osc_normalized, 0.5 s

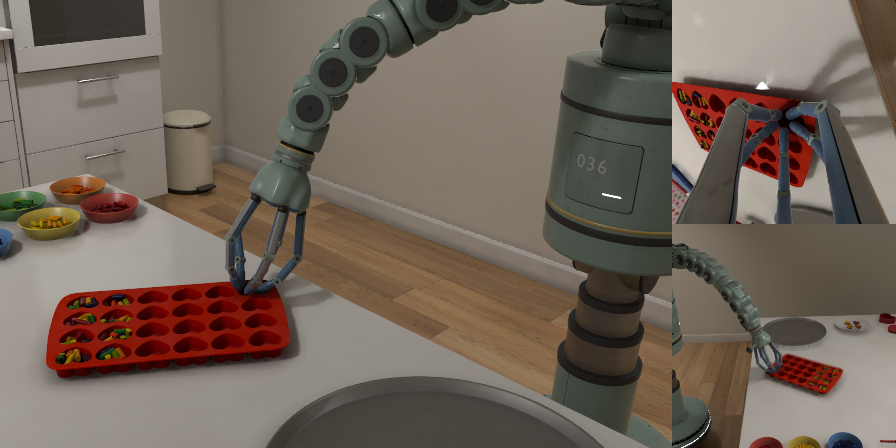R 662 -294 32, 37 -9 -93, -6 99 -12, 17, tips 0 -15 192, 14 -5 192, 9 12 192, -8 12 191, -14 -4 192. Camera 1317 525 571, -66 -64 -38, -70 71 2

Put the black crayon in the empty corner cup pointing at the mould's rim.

[-0.040, 0.009, 0.308, 0.000, 0.000, 0.000, 0.35, 0.000, -0.132, 0.000, 0.128, -0.042, -0.001, 0.078, 0.103, -0.003, -0.079, 0.111, -0.001, -0.127, -0.042, -0.001]
